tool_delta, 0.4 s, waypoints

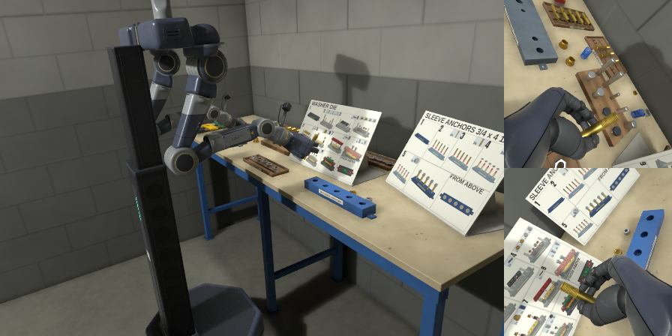R 190 424 1317, 43 38 82, 74 38 -56, 10, tips 15 33 124, 24 59 125, 6 59 125, -10 43 56, -22 42 51. L -32 453 1722, 90 42 -11, 8 -40 -91, 10, tips 15 -31 124, 23 -55 126, 6 -55 126, -10 -43 56, -22 -42 51. Base. Camera 595, -3 35 93, 100 8 0

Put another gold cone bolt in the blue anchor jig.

R500501499500500500490t502513496i499493498m500493497r500500500l500500500 L500501500500500500490t502486496i498509497m500506497r500500499l501501501 B484379499
